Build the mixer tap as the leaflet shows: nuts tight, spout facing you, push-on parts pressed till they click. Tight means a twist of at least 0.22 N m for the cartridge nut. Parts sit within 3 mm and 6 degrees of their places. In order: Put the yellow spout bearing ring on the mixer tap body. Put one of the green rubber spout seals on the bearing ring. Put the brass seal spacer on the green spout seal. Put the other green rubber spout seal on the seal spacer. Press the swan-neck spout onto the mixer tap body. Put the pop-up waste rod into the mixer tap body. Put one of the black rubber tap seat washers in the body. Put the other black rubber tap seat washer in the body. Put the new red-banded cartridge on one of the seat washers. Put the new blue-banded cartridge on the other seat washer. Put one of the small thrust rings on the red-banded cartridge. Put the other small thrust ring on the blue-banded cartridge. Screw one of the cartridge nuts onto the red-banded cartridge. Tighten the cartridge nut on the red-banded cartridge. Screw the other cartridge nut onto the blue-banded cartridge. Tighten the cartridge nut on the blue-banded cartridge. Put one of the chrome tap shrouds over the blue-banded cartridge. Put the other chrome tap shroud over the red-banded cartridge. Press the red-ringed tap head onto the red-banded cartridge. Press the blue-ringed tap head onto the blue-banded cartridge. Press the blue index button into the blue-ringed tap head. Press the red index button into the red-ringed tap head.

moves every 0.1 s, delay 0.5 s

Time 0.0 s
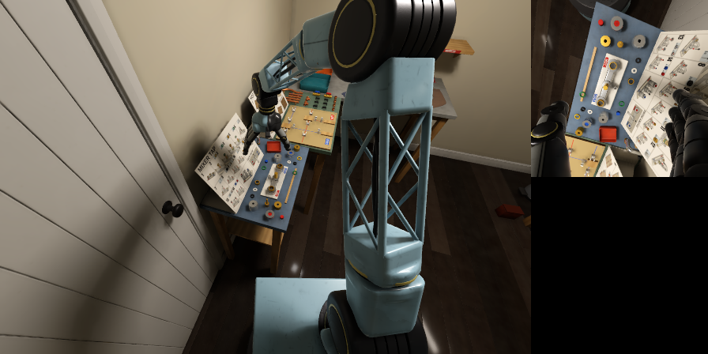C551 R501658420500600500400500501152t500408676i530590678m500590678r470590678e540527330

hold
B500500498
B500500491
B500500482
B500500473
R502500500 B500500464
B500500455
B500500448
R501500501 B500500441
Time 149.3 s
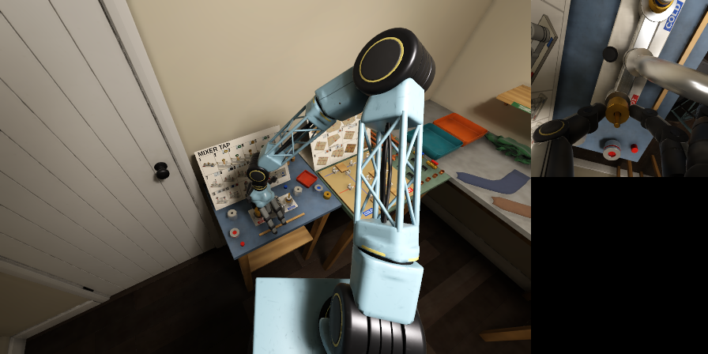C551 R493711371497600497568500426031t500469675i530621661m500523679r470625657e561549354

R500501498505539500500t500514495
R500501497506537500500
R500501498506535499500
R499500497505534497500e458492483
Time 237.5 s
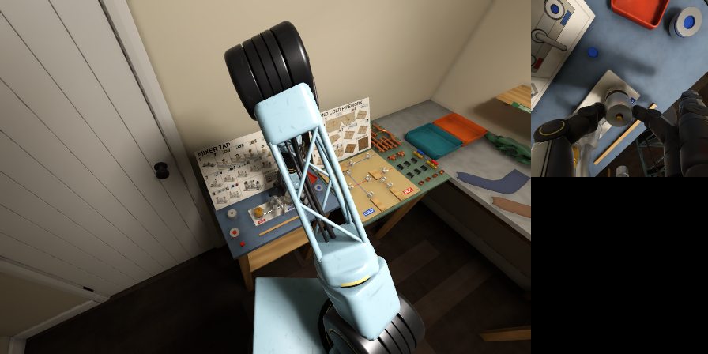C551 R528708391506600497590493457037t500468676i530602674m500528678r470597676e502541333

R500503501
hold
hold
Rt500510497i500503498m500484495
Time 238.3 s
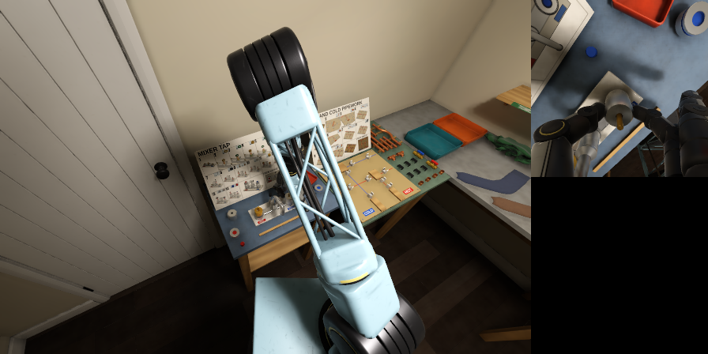C551 R528712391506600497590493457038t500467676i530601675m500529678r470597676e502544336

R500496500m500501500r500502499
R501485501t500495500i500506497m500506500r500506497
R499472501500499500500t500490500i500514491m500510500r500516491
R491465500500494500500t500493500i500517488r500519487
R479465500500487500500t500497500i500513490m500504500r500516488
R461471497499478500500i500509492r500509492
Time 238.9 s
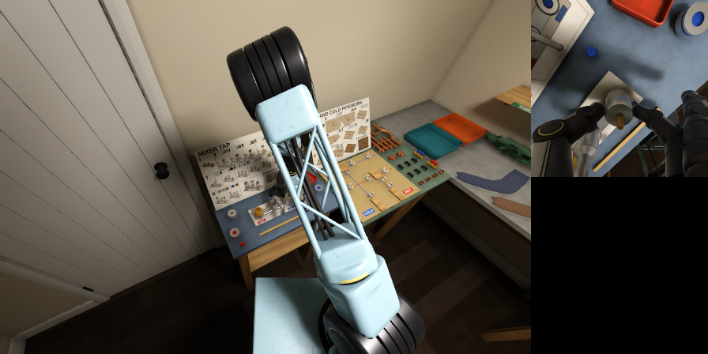C551 R528711391506600497590493457042t500465676i530601674m500531678r470597676e502544336

R447479493499470500500i500508493r500508493
R439490490500466500500i500508493
R439499488500466500500i500505496r500508494
R440506485500468500500i500505496r500507494
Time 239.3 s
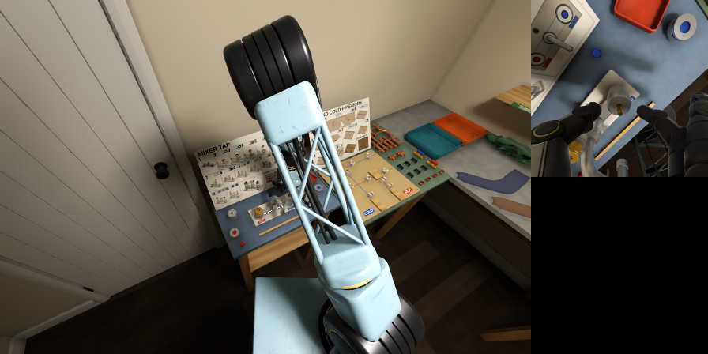C551 R525700391506600498593494463058t500458676i530616665m500540678r470614666e501536326

R440511481500471500500i500502498
R440515478500473500500r500503497
R442517476500474500500i500502498
R448520477500477500500
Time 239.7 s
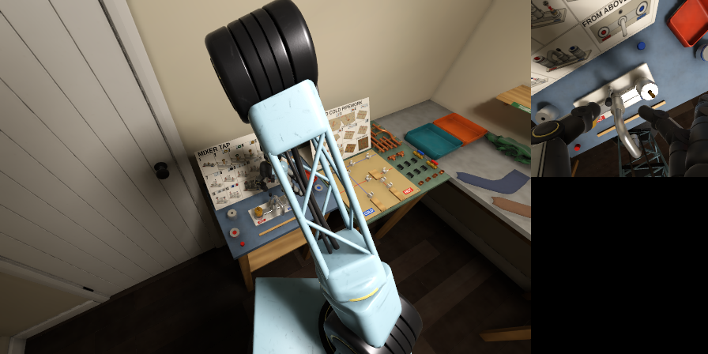C551 R504693388506600501600494505058t500458676i530622660m500540678r470617663e497532317

R456522480500480501500
R470521486500486501500
R484519492500493501500
R494511496500498501500
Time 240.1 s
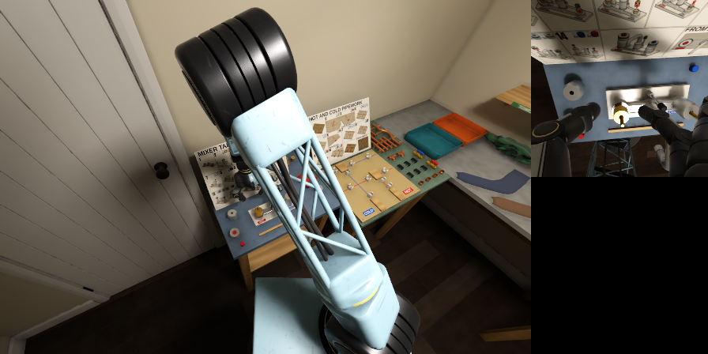C551 R479698380507600503589493545058t500458676i530622659m500540678r470624658e488535312

R499504499
hold
hold
R499509502
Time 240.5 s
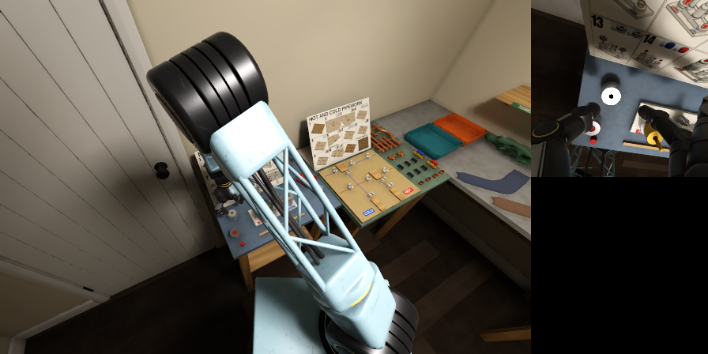C551 R462707373506600505574493567058t500458676i530623659m500540678r470624657e481540312

R498517503
R499522503
R499520501
R500515500
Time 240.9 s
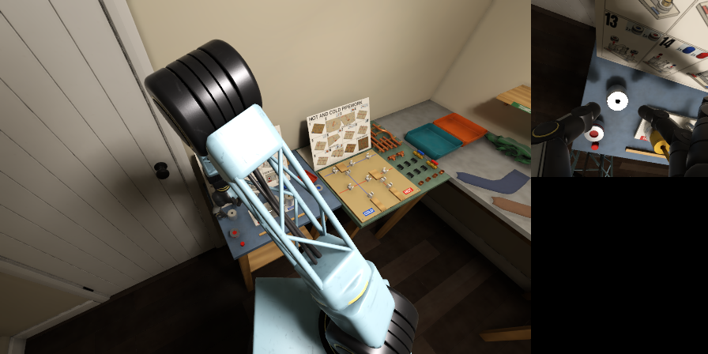C551 R461708372505600505574493567058t500458676i530623659m500540678r470624657e480541313

R500511500
R500505500
hold
hold
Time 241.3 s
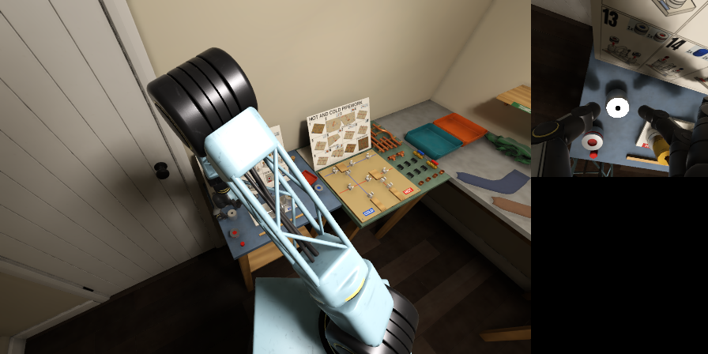C551 R461715373505600504574493567058t500458676i530623659m500540678r470624657e478546317

R500501500t500501500i500502498m500498500
Rt500505500m500495500
Rm500495500
Rt500505500m500495500
